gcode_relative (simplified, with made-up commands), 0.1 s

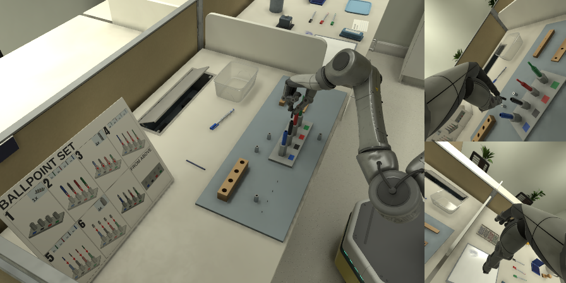R 604 -318 418, 0 0 -100, 100 0 0, 104, tips 9 -10 133, 25 112 135, 7 113 135, -11 113 131. L 575 233 174, 14 16 -98, -94 34 -8, 0, tips 17 -40 134, 18 -57 136, 7 -47 73, -11 -45 65. Base. Camera 394 1126 865, 33 -65 -69, -89 -46 1

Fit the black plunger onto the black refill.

T1 G91 G1 X0.4 Y-0.3 Z-0.3
T2 G91 G1 X-0.1 Y-0.5 Z0.2
